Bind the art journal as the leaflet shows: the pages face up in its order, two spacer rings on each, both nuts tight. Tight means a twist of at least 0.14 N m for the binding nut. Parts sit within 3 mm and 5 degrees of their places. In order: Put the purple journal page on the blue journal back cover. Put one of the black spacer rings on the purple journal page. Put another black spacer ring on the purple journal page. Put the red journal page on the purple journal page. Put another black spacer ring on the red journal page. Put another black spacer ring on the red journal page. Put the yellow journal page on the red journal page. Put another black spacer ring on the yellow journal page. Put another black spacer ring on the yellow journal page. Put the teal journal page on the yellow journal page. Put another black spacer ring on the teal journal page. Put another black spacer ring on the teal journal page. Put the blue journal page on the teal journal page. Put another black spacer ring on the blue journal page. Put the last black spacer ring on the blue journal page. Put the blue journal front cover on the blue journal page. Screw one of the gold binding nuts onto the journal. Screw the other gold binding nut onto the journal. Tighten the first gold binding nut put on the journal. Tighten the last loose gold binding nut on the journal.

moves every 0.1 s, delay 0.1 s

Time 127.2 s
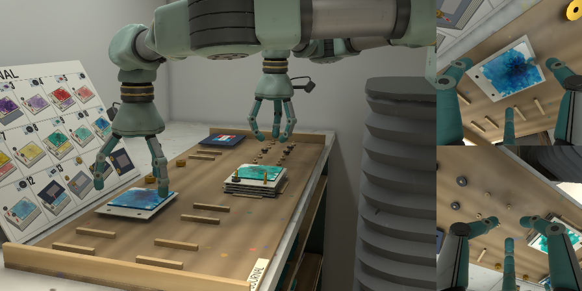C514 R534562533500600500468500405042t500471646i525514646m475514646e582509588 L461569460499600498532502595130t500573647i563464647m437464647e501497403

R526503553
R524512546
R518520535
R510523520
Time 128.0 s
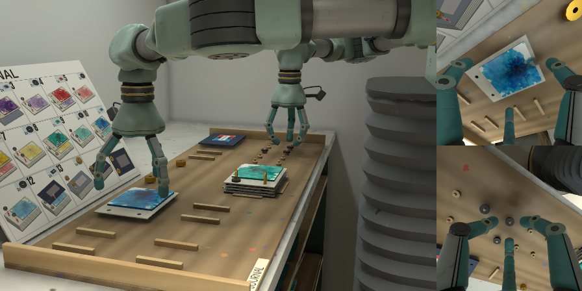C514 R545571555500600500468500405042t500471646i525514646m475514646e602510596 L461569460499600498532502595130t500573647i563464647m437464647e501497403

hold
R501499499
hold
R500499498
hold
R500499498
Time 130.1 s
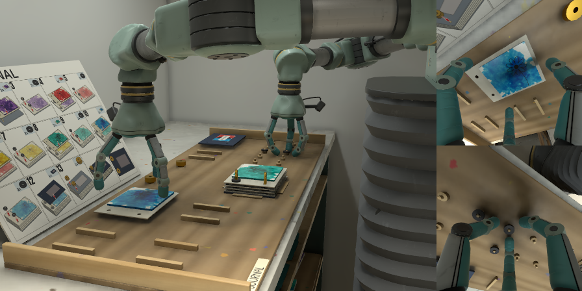C514 R544577555500600500468500405030t500478646i520511646m480512647e602514595 L461569460499600498532502595130t500573647i563464647m437464647e501497403

Rt500502499i497499499m503498499
Rt500505498i493496497m507496497
Rt500505498i493497497m507496497
hold
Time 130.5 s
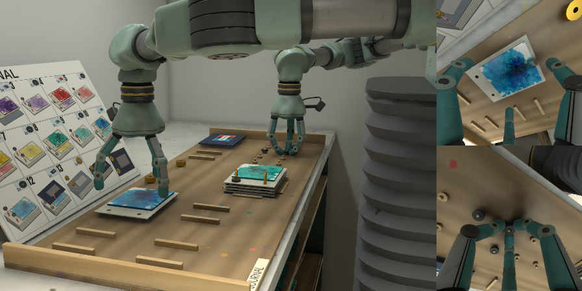C514 R545577555500600500468500405015t500484645i514507645m486508646e602514595 L461569460499600498532502595130t500573647i563464647m437464647e501497403

R500497499
R500490499
R500481498
R499467494
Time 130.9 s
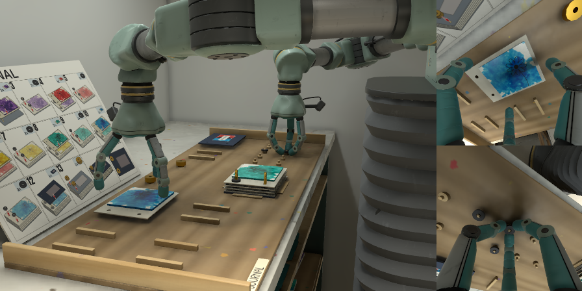C514 R544576555500600500468500405014t500485646i513508646m486508646e602513596 L461569460499600498532502595130t500573647i563464647m437464647e501497403

R496460485
R492464468
R488475452
R485487441
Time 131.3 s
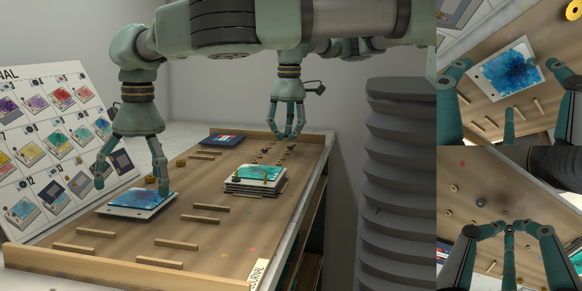C514 R543564548500600500468500405014t500485646i513507646m486508646e593508593 L461568460499600498532502595130t500573647i563464647m437464647e501497403

R483494437
R484498436
R484499437
R485499438
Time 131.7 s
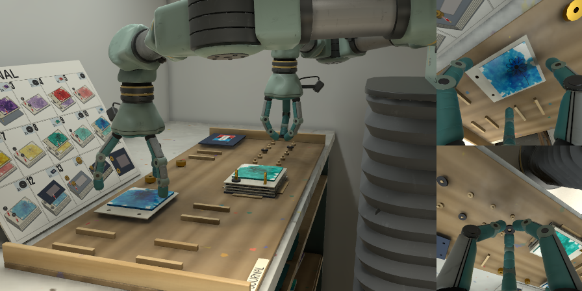C514 R536562525500600500468500405014t500485646i513507646m486508646e573511581 L461569460499600498532502595130t500573647i563464647m437464647e501497403

R485499438
R484499438
R484499438
R484499437
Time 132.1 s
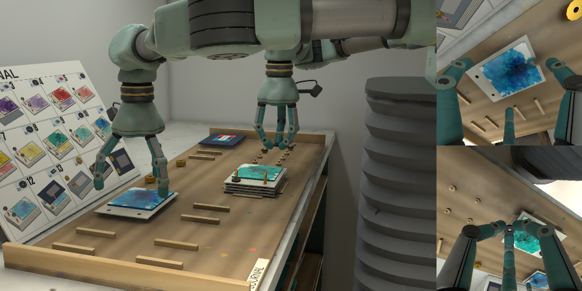C514 R530562503500600500468501405014t500485646i513507646m486508646e556513564 L461569460499600498532502595130t500573647i563464647m437464647e501497403

R484499437
R485501441
R487504449m507497497
R491509465
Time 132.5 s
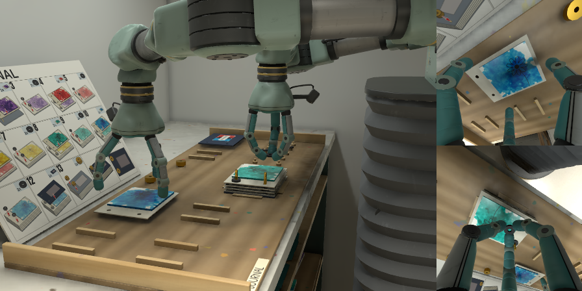C514 R524562481500600501468501405014t500485646i513507646m486508646e545514544 L461569460499600498532502595130t500573647i563464647m437464647e501497403

R495511480
R499509492
hold
hold
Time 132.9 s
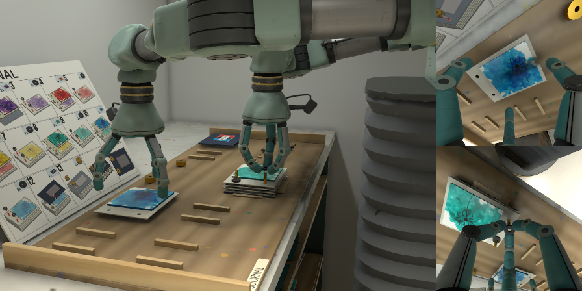C514 R522566473500600500468501405014t500485646i513507646m487508646e544516539 L461569460499600498532502595130t500573647i563464647m437464647e501497403

hold
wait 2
R501498501
R501498502
hold
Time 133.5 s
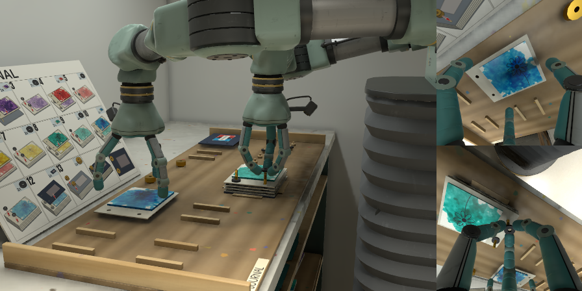C514 R521566473500600500468500405014t500485646i513507646m487508646e544516539 L461569460499600498532502595130t500573647i563464647m437464647e501497403

hold
hold
R502500502 L502503500
R503502502 L502508500
R502503502 L502515500
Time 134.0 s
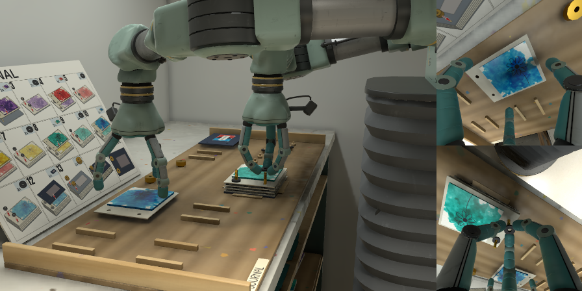C514 R522566474500600500468500405014t500485646i513507646m487508646e544517540 L461569460499600498532502595130t500573647i563464647m437464647e501498403

R501502501 L501518501
R501501500 L502517500
L502513500
R503500500
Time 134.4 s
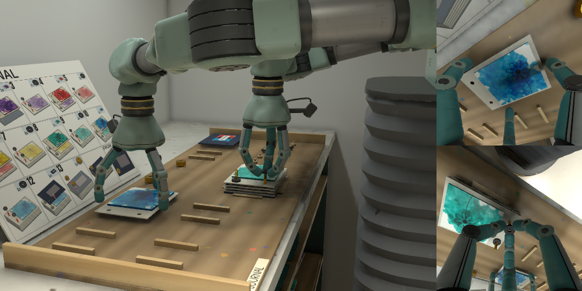C514 R522567474500600500468500405014t500485646i513507646m487508646e544517540 L461576460499600498532502595130t500573647i563464647m437464647e502502404

R503500501
R502500502
R501500501
hold
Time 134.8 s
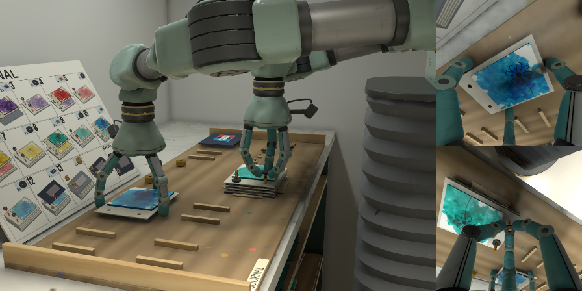C514 R522568474500600500468500405014t500485646i513507646m487508646e545518540 L461577459499600498532502595130t500573647i563464647m437464647e502502404

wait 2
Lt500501499
Lt500497500i498501500m502501500
R501502500 Lt500488500i491505500m509505500
R501506500 Lt500488500i490505500m510505500
R501507501 Lt500490500i490505500m510505500
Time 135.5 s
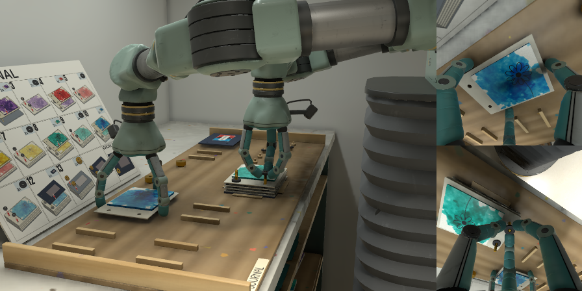C514 R522568474500600500468500405014t500485646i513507646m487508646e545518540 L461577460499600498532502595120t500568647i559466647m441466647e502502404

R500504501i494499498m506495497 Lt500503501i496502501m504502501
R500501501 Lt500500501i490505502m510505502
R502500500 Lt500494502i484508502m516508502
R503500500 Lt500491501
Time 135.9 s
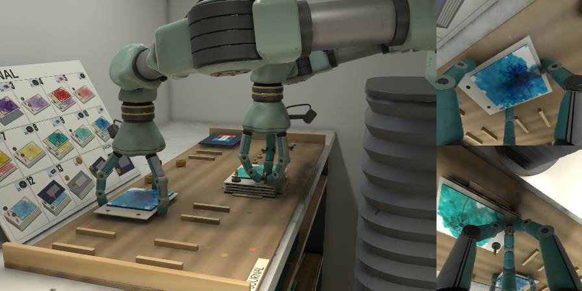C514 R522570474500600500468500405014t500485646i513508646m486507646e545519540 L461577459499600498532502595117t500567647i558468647m442468647e502502404

R502500502i495497497m507497496 Lt500491501i484506501
R501499501t500503499i496497498m506498497 Lm516505502
R500499500t500502499i497498498m505499497
Rm505499498 Lm517505501
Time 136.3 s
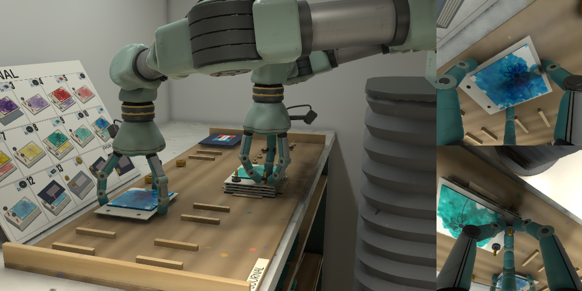C514 R522571474500600500468500405015t500485646i513508646m486507646e545519540 L461577460499600498532502595116t500566648i558469647m442469647e502502404

R501499500 Li483505501
R502499501
hold
hold
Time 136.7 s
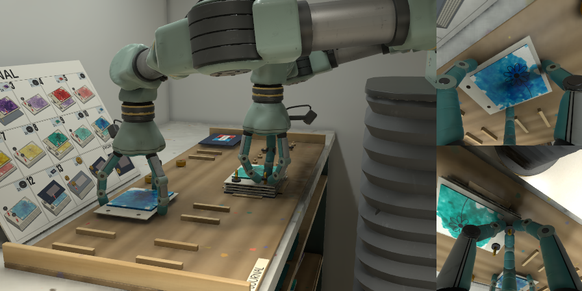C514 R522571474500600500468500405015t500485646i513508646m487508646e545520540 L461577460499600498532502595116t500565648i558469647m442468647e502502404

Ri496498498m505497498
hold
hold
R501498500t500501499i498499499m502499499 L501494500
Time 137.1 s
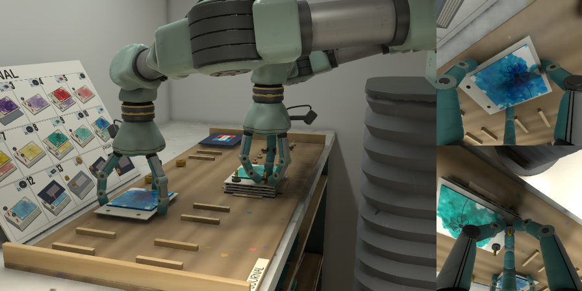C514 R522571474500600500468500405015t500485646i513508646m486508646e545520540 L461577460499600498532502595116t500565648i558468647m442468647e502502404

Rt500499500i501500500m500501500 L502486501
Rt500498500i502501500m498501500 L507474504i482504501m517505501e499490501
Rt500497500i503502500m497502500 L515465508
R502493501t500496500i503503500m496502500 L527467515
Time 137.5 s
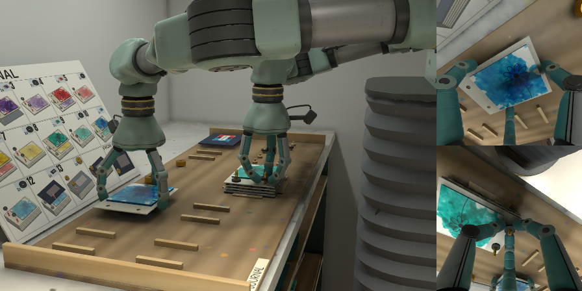C514 R522571474500600500468500405018t500484646i515508646m485509646e545519540 L462572460499600498532502595115t500565648i558468647m442468647e501499403

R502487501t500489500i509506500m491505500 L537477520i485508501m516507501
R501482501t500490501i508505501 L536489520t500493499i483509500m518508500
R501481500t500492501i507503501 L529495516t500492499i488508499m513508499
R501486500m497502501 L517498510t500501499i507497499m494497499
